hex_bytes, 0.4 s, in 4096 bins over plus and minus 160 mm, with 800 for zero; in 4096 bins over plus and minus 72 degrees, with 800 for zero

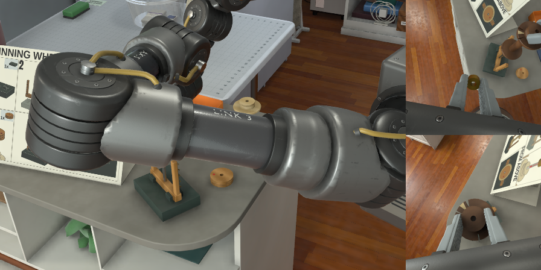R -121 638 1015, -53 84 -10, -19 0 98, 36. L -133 619 832, -32 85 42, 80 0 60, 20. Camera 898, -3 58 81, 100 4 0

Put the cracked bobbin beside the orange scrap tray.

89F7FC706800800800FFF800800800800800800FF9
